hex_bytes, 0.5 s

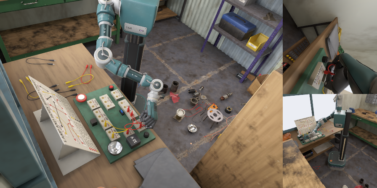R 135 944 629, -60 72 -35, 50 0 -87, 9, tips 18 30 107, 18 64 108, 7 43 73, -10 40 65, -21 39 59. Base. Camera 1791, 10 74 67, 99 -14 0

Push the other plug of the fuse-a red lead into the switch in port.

7E28118387F67D47DFE7880080080080080080080080080080080680C800800800800800800
